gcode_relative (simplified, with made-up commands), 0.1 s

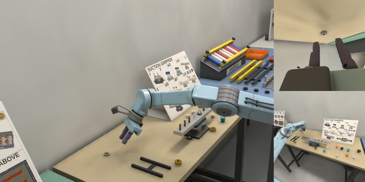R 816 297 65, 36 48 -80, -80 60 1, 33. Base. Camera 28 1241 715, 56 -76 -34, -81 -58 -5

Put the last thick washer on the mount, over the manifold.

G91 G1 X9.7 Y13.7 Z-3.7 A2.1 B-2.0 C-5.9 S33.4
